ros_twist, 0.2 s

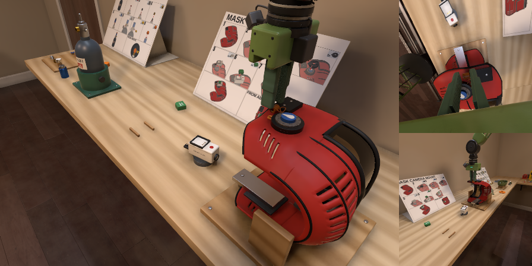R 815 -172 223, -1 0 -100, 91 -42 0, 20. Camera 382 -217 462, 74 32 -59, 40 -92 1

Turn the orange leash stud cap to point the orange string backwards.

twist: {linear: {x: -0.001, y: -0.001, z: -0.004}, angular: {x: 0.00, y: 0.00, z: 0.00}}
gripper: {position: 0.020}
